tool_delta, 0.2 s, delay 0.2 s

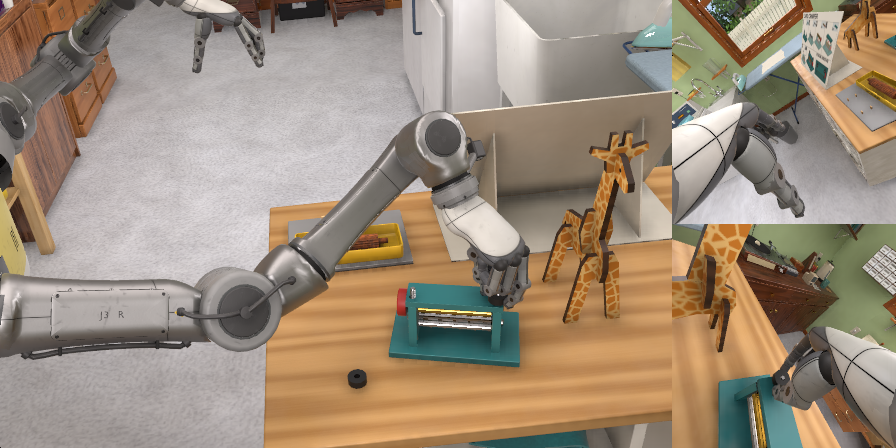R 171 649 780, -1 100 2, 64 2 -77, 10, tips 16 35 134, 17 74 135, 7 48 68, -11 47 60. L -256 492 1343, 0 100 0, -98 0 -17, 104, tips 9 10 133, 25 -112 135, 6 -113 135, -11 -113 131. Camera 758, -5 55 83, 100 8 0

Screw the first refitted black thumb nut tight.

R500500500500500500509t499492500i500508500m500499502r500499502 L500500500500500500500
